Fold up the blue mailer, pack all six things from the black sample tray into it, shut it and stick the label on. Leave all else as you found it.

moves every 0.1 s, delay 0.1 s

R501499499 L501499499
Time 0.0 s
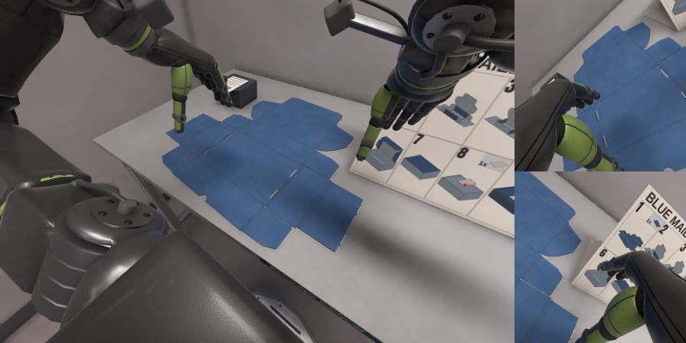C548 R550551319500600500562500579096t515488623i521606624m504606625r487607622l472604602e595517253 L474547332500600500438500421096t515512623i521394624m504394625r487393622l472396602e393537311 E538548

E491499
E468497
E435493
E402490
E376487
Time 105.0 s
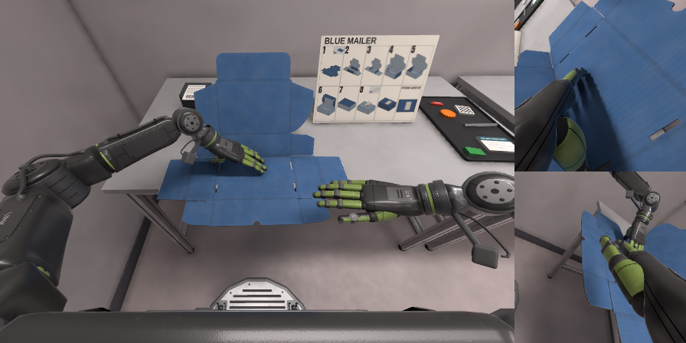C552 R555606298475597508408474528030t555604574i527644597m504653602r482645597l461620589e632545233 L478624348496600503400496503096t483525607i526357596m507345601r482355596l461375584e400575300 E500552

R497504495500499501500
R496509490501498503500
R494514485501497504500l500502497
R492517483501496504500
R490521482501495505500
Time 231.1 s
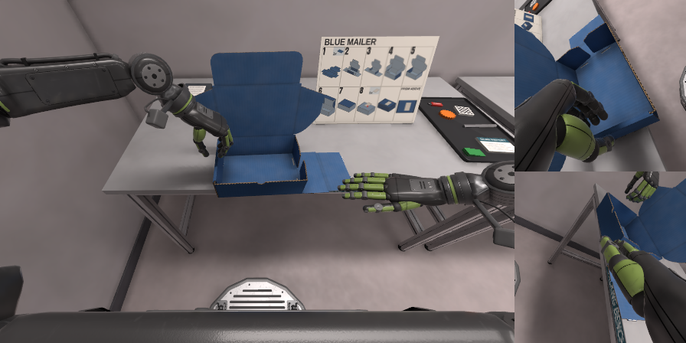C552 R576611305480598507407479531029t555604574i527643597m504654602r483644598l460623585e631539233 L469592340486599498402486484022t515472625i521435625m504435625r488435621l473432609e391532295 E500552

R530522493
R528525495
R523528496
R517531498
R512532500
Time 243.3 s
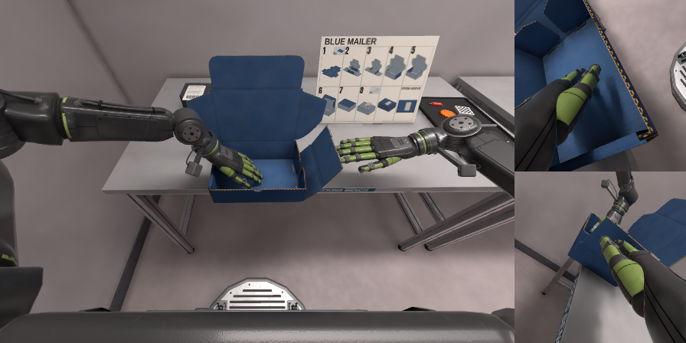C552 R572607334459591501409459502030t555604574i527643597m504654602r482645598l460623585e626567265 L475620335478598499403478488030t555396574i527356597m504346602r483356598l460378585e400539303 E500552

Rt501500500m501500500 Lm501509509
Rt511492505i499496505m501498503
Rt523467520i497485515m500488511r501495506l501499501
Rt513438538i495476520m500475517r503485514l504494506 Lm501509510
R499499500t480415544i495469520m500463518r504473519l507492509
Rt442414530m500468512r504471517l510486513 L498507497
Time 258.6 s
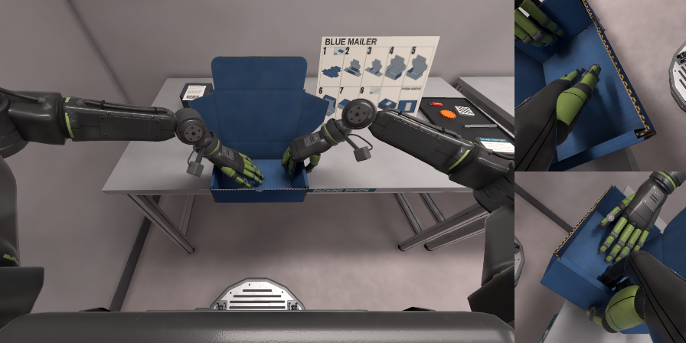C552 R530612339498600500400498497021t515530624i522565628m504568625r488566622l471559610e609567292 L476620334478597498403478489030t555396574i527356597m504345600r483355598l460378585e401539303 E500552

Rt500499500m500496500r500494500
Rm500495500r500497500 Lm502518517
Rt500501500m499500500r500498499
Rt501516495i499482494m500497498r500496498l501497499
Rt503531488i498474490m500493496r500494498
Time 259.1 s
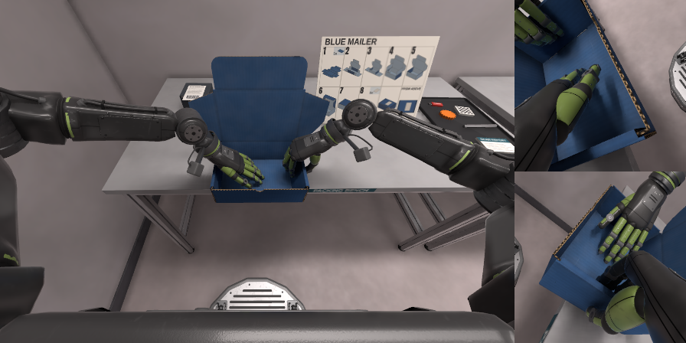C552 R530612339498600500400498497019t515529624i522563628m504564626r487562622l471558610e609567291 L476620334478597498403478489030t555396574i527356597m504345600r483355598l460378585e401539303 E500552

Rt505539481i497468486m501489495r501493498l502496499 Lm502519518
hold
Rm500492497r501494498 Lm502520518
Rt504532483i497475488m500495499r500497499
hold
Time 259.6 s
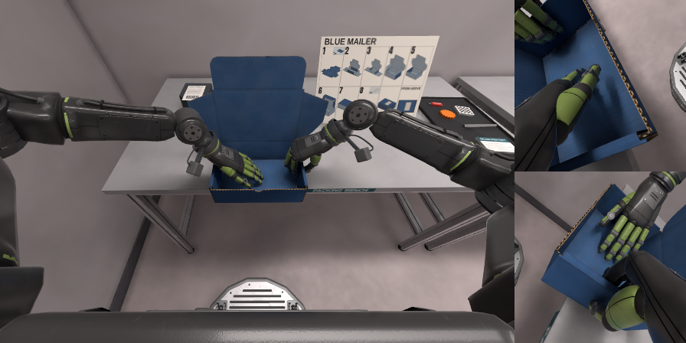C552 R530613339498600500400498498003t516538622i522556626m504557622r488557621l472556609e609567291 L476620334478598498403478489029t555396574i527356597m505347602r483355598l460378585e400539303 E500552

Lm501518516
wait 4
R499498499
Lm501518515
hold
hold
L495503496
L495498496
Rt503532483i497475488m500494497r500496499l500497499 L496491497m501518515
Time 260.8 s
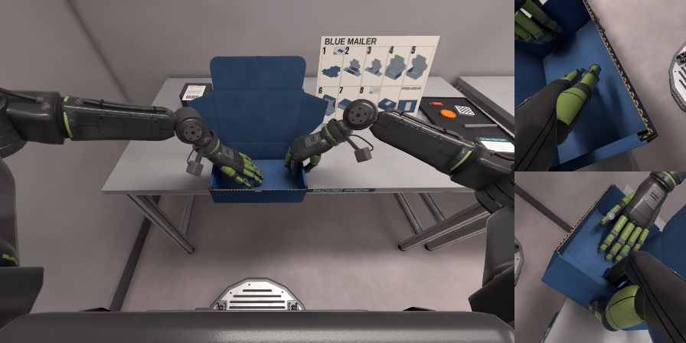C552 R530613338498600500400498498003t516538623i522556626m504557623r488557621l472556609e609567291 L475619334477597498403477489029t555396574i527356597m504348603r483355598l460378585e400539303 E500552

R500498500 L496484497m501516514
R500498502 L497478498499500503500m501512509
R500498505 L498474499499499500500m500502502e498487495
R499499507 L500474501499497496500m499488490
R499499509 L501476503499496493500m499482485
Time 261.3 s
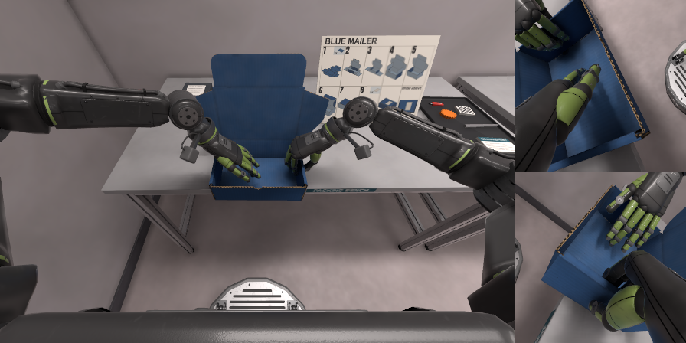C552 R530612340498600500400498498003t516538623i522555626m504556623r487556621l472555609e609566291 L474609333476597496404475488020t555396574i527356597m505365618r483355598l460378585e400533301 E500552

R499499511r501496498l501497499 L502476504499495492500
R499500511 L503478504498494491500m500492493
R499499512 L505483504498494491500m500497497
R500498513 L508489502498495491500
R500498512 L512494498498494491500
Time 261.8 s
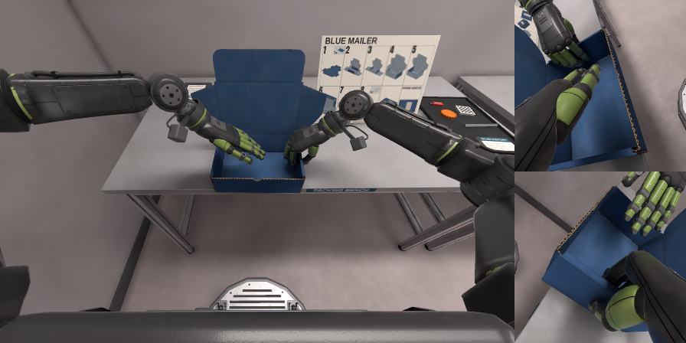C552 R530612347498600500400498498003t516537623i522555626m504556623r488556621l472555609e604567295 L478598336494599491403492478029t555396574i527356597m505348604r483355598l460378585e394534297 E500552

R500499511 L516498493498494491500m500501500e498503500
R499499510 L519500490498495491500m500501500
R500499510 L521502490498495492500m500501500
R500499509 L521504490498495493500m500495494
R499499506 L520503489498495493500
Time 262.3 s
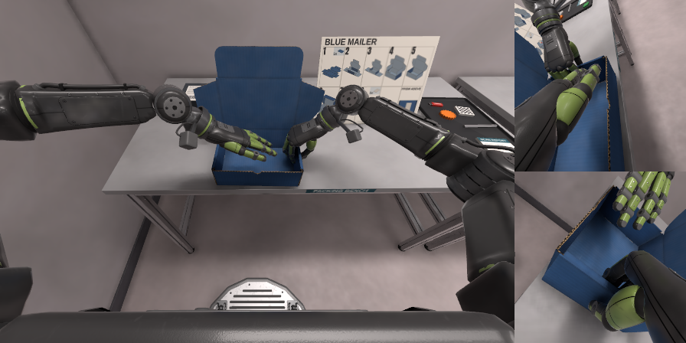C552 R530613353498600500400498498003t516537623i522555626m504556623r488555621l472554609e601567298 L488599332509599488405505469026t555396574i527356597m505353610r483355598l460378585e394536298 E500552

R499499503 L520502490498495493500e506500504
L521501492498495492500
L522502493498495493500m500501500
Rt502532483i497476489m501494496l502498499 L523504494498495493500
L523506496499495493500m500497495
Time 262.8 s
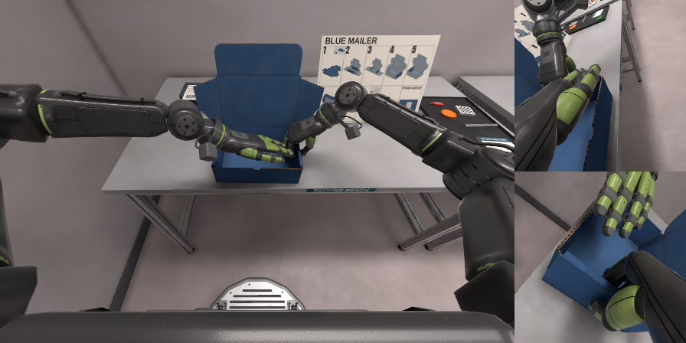C552 R530612355498600500400498498003t516537623i522555626m504556623r488555621l472554609e600567299 L500600328523596485410516460027t555396574i527356597m505351608r483355598l460378585e398536301 E500552

L521508497499495494500e517494510
L518510497499496494500
L514511498499497494500
L508512499e509505506
L503510501500499499500m500501500e504509504
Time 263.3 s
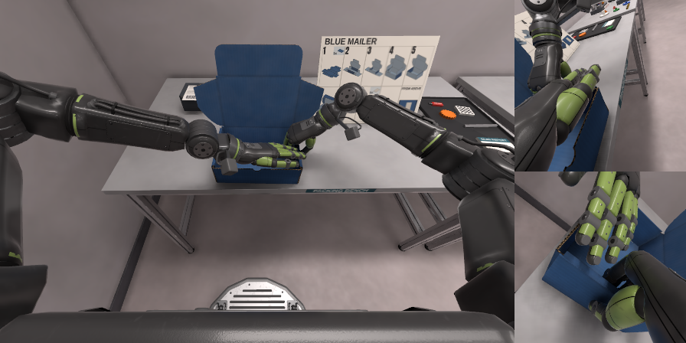C552 R530613355498600500400498498003t516537623i522556626m505556622r488555621l472555609e600567299 L510606327535592485415524453028t555396574i527356597m505350606r483355598l460378585e406535305 E500552

L501505500m500497496
Lm500496495
hold
hold
R500499499t501525489i498480492m500496498r500497499l501499500 L499498499500500501500
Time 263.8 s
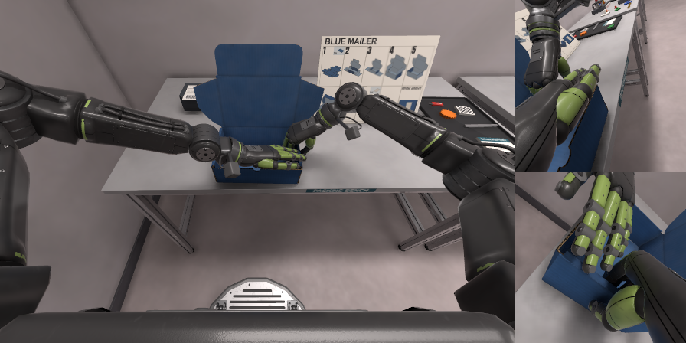C552 R530612355498600500400498498003t516538623i522556626m505556622r488555621l472555609e600567299 L511608327535592485415525453028t555396574i527356597m505350606r483355598l460378585e407537306 E500552

Rt500520492i498483493m500497498r500498499 L498497500499501503500m500501500
Rt499516494i499486494m500498499 L497495499498501504500m500497496
Rt501514495i501487495m500499499l500499500 L497495498498502504500m500496495e500499500
Rt500512496i501488496m500499500r500499500 L497494499498502505500
Rt500511496i501489496 L497494500498502505500
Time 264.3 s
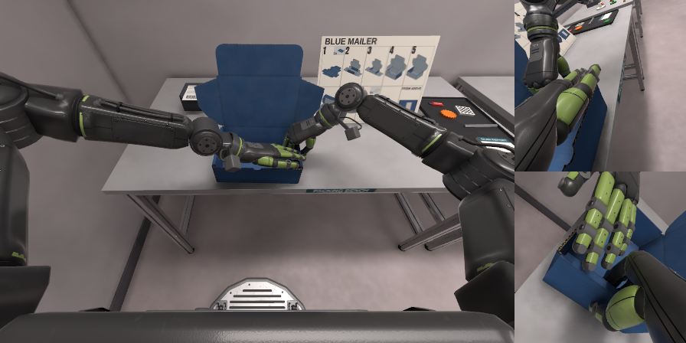C552 R530612355498600500400498498005t514536623i520555626m505556622r488555620l472554609e600567299 L510606327529594482413518454028t555396574i527356597m505350607r483355598l460378585e407537306 E500552

Rm500499500 L497493500498502505500
Ri499490496 L498496499
Rt500511497i499491497 L499500499m500501500
L499504498m500497496
L499505498
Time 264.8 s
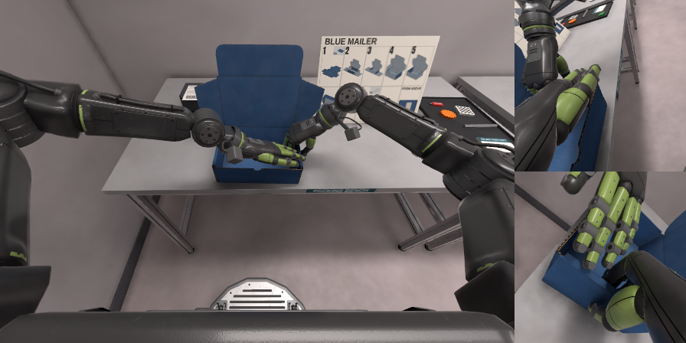C552 R530613355498600500400498498005t515536623i522555626m505556622r488555621l472554609e600567299 L508605328524595479411512455027t555396574i527356597m505352608r483355598l460378585e407537306 E500552

Rt500512496i499489497m500498499l499499500 L499504498m500495493
L498504499m499496494
L498504499m499497495
Rl500498500 L498504499m498497495
L498505498m498498496
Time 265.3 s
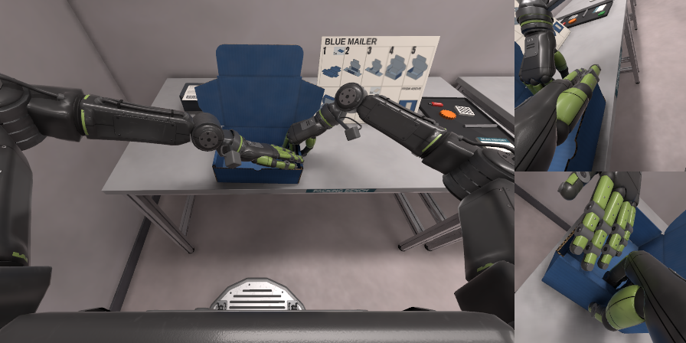C552 R530612355498600500400498498005t515535624i522555627m505556622r488555621l471554609e600567299 L508607327524595479411513455029t555396574i527356597m506347603r483355598l460378585e407538307 E500552

L498506498m497499496
Rm500499500l501498499 L498506498
L497506498m496502500
L497506498m496505504
L498506499m495504505
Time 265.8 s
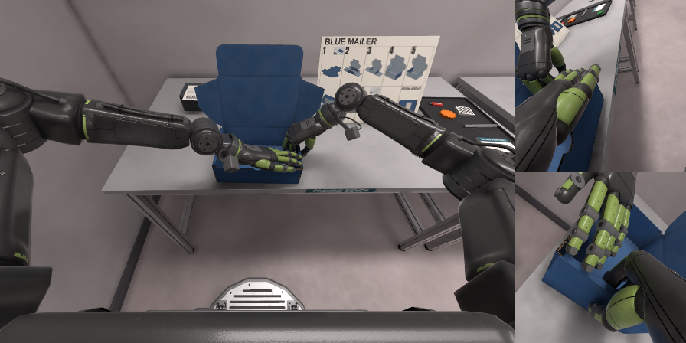C552 R530612355498600500400498498005t515535624i522555627m505556623r488555621l472553609e600567299 L507610327525595480411514456032t555396574i527356597m506342594r483355598l460378585e406540306 E500552

L498506499m495506507
L497507499m495507509
L497507499m494508510
L498508499m494508511
L498509499m493510513
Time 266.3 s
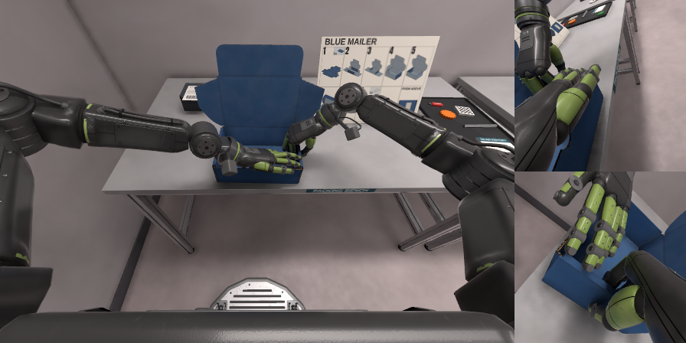C552 R530613355498600500400498498005t515535624i522555627m505556623r488555621l472553609e600567299 L507611327526595481411516456033t555396574i527356597m507340592r483355598l460378585e406541306 E500552

L498510499m493511515
L498510499m492513517
Rt501513496m500498499l502498499 L498510499m491514518
Rm500500501 L500506499m499506507
L499504499m504497497
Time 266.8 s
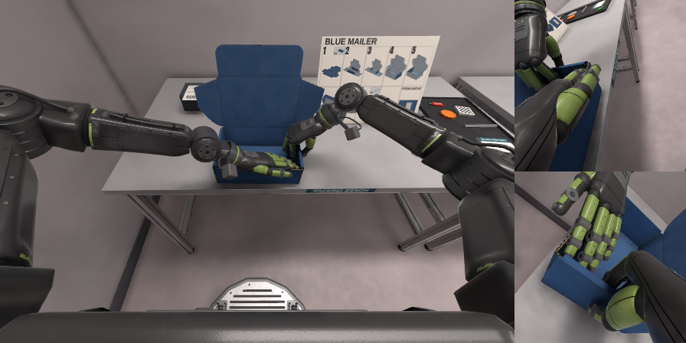C552 R530612355498600500400498498005t515534624i522554627m505555622r488555621l472553609e600567299 L506615327525595479412514455027t555396574i526356597m499352607r483355598l460378585e406543306 E500552

L499504498m505495495
L499504497i501501501
L499504497
Li501502502
hold
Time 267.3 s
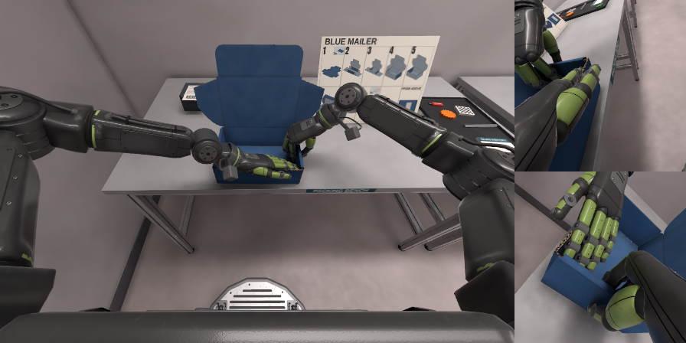C552 R530612355498600500400498498005t515535624i522554627m505556624r488555621l473553609e600567299 L506617327524595479412513455030t555396574i527356595m504347602r483355598l460378585e406544307 E500552

Li501503503
Rt501513496m500501500r500499499l500499500
Li501503503
Li501501502
R500500499
hold
Li500504505
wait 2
Rt501517494i498488495m500499499l500498499 L498492497
Rt503528488i497482492m500496498r500498500l501497499 L497482497i500504504
Rt504534483i497478490m500494497r501497499 L495471497500501502500e494484494
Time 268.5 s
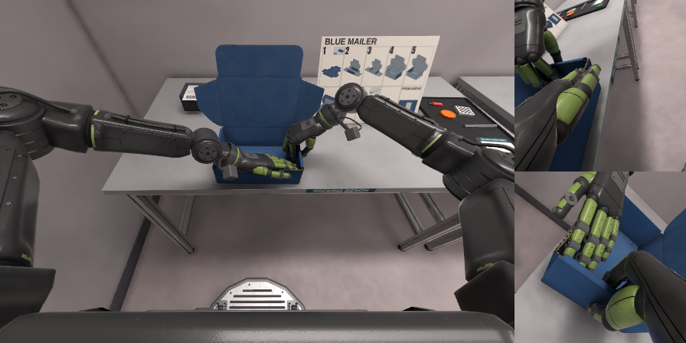C552 R530613354498600500400498498006t515535624i522554627m505556623r488555620l472553609e600567299 L505616327524595479412512455029t555396574i526357597m504347602r483355598l460378585e406543306 E500552

Rt505534483i500477490m500494497l501497499e500498501 L491464498501501502500i501501501
Ri502476490r501497499 L487461499501503505500i501499499
Rr500497499 L482462501502504508500i500497497
Rt504533484m500494498 L475468501503505509500
L468473500503504509500e485484485
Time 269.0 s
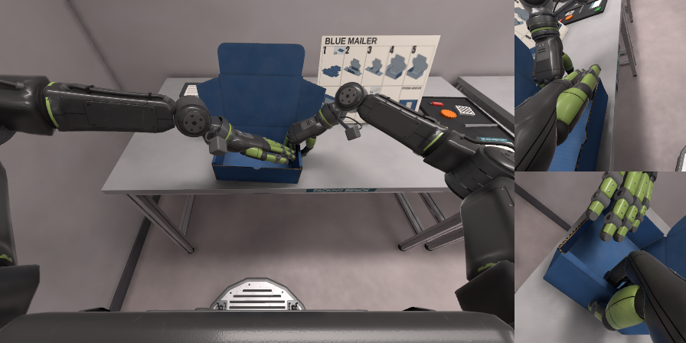C552 R530612355498600500400498498004t516537623i521555627m504555623r488554620l472552609e600566299 L499598327516597480409506458028t555396574i527359599m504347602r483355598l460378585e401533302 E500552

L461480499503503508500
L456486497504503506500
L456491495504503505500
L457492493504502505500e475500473
L458493492504502505500
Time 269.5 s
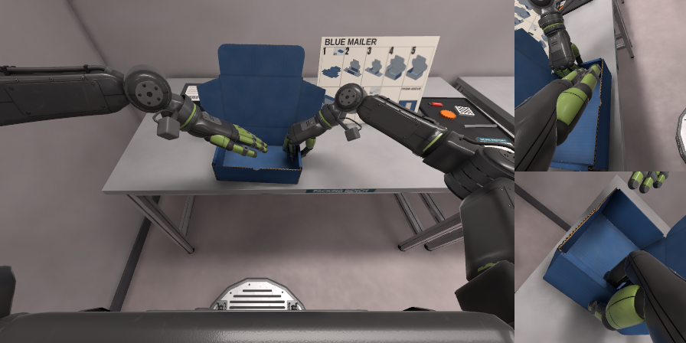C552 R530613355498600500400498498003t516536624i521555627m504555623r488554620l472552609e600567299 L477589326502599486407497464029t555396574i527357597m504347602r483355598l460378585e388530290 E500552

L458494490504502505500
L457495489503502504500
L455495488503502504500
L456496487503502504500e480510465
L457495487503501504500
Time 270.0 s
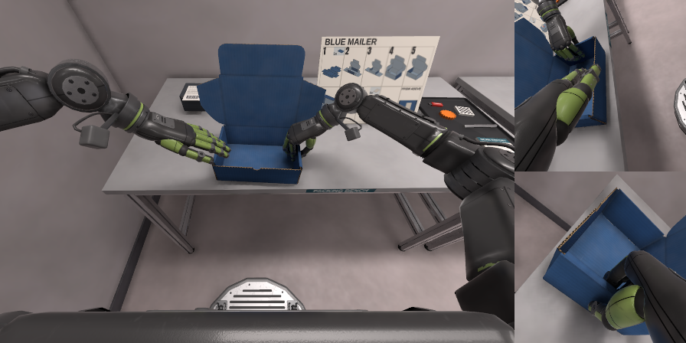C552 R530613355498600500400498498003t516536624i521555627m504555623r488554620l472552609e600567299 L453586321494600494406492467029t555396574i527357597m504347602r483355598l460378585e374534272 E500552

L457496486
L457497485500500502500
L458496483499500502500
L458496481
L458497480499499502500
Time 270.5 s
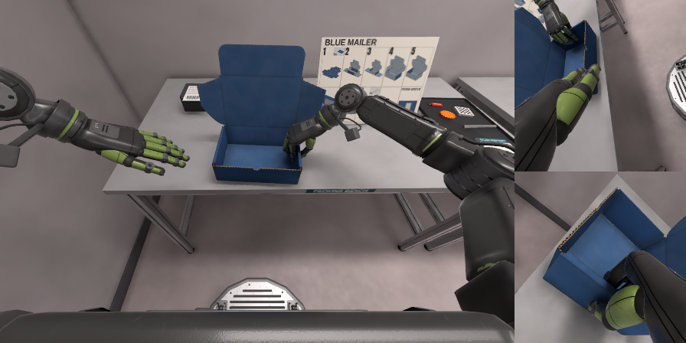C552 R530613355498600500400498498003t516536624i521555627m504555623r488554620l472552609e600567299 L427584313490599496406489468029t555396574i527357597m504347602r483355598l460378585e365546248 E500552

L459498479
Rt502533484i498477490m500494497r500497499l500498499 L460498479
L461497478e502523473
L464497479499499502500
L467498480
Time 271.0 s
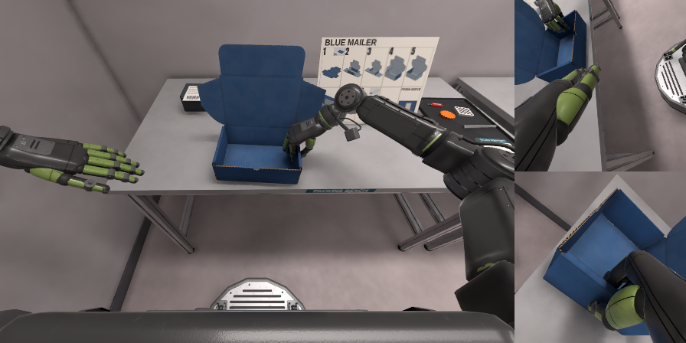C552 R530613355498600500400498498003t516536624i521555627m504555623r488554620l472552609e600567300 L407583302489599496406488467029t555396574i527357597m504347602r483355598l460378585e365556233 E500552

L474499484
R501499499 L481498489
L491498495
L498499498
hold
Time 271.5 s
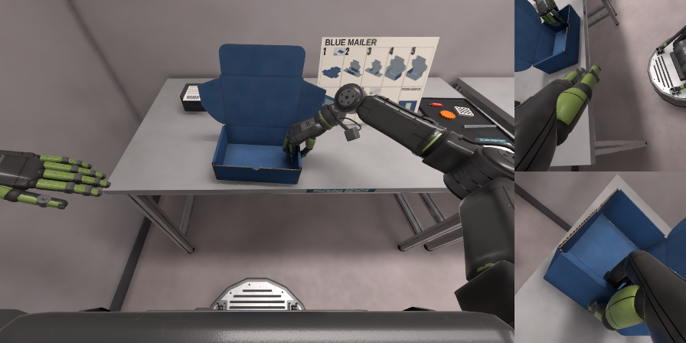C552 R530613355498600500400498498003t516536624i521555627m504555623r488553620l472552608e600567300 L394583295488599495407487467029t555396574i527357597m504347602r483355598l460378585e366562226 E500552

hold
Rm501493496r501497499
hold
L502498500
R502499499 L503498500
L503498499
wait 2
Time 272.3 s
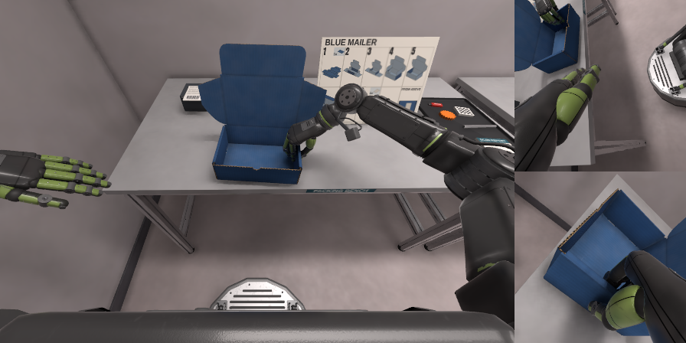C552 R530613355498600500400498498003t516536624i521555627m504554623r488553621l472551608e601567299 L395583295487599495407486467029t555396574i527357597m504347602r483355598l460378585e366561226 E500552

hold
B500498500
B500493500
B501485500
B501476500
B501468500
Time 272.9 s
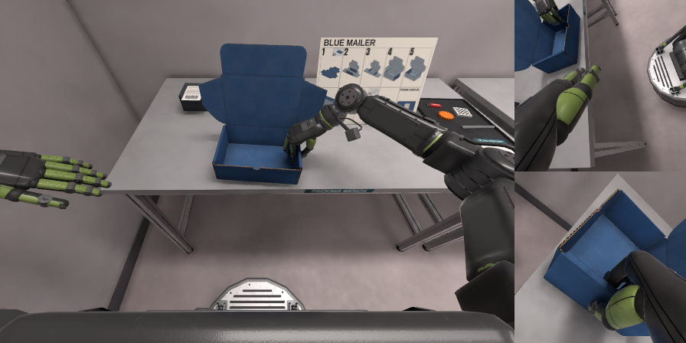C552 R531613355499600500400499498003t516536624i521555627m504554623r488553620l472551608e602567299 L395583295488599495407487467029t555396574i527357597m504347602r483355598l460378585e367561226 E500552

R504500500 B502461500
B502454500
B502449499
Rt501533484r500496498 B502444499
B503439500
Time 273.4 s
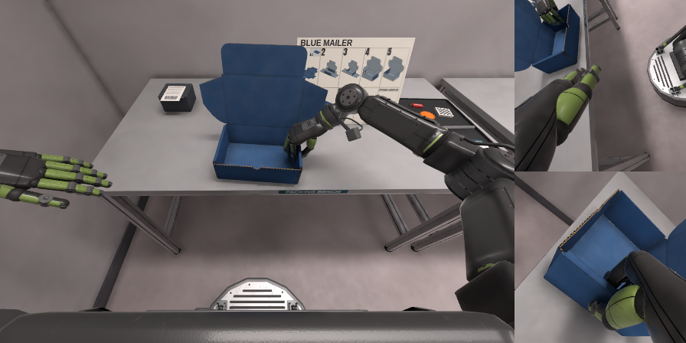C552 R531613355498600500400498498003t516536624i521555627m504554623r488553620l472551608e601567299 L395583295487599495407486467029t555396574i527357597m504347602r483355598l460378585e367561226 E500552

R501499499 B503435500
B503432500
B503430499
B503430499
B503431500
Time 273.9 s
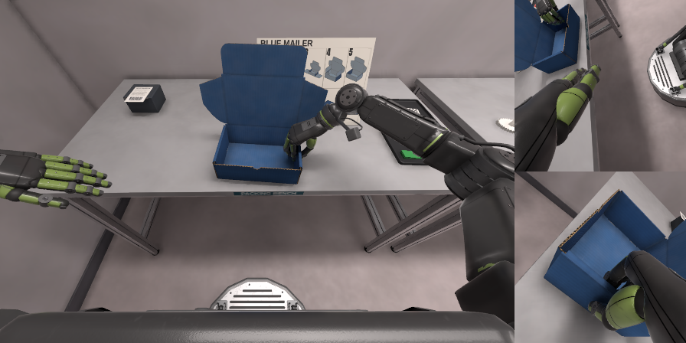C552 R531613355498600500400498498003t516536624i521555627m504554623r488553620l472551608e601567299 L395583295487599495407486467029t555396574i527357597m504347602r483355598l460378585e366561226 E500552

B503432500
B503433500
B502436500
B502439500
B502444499
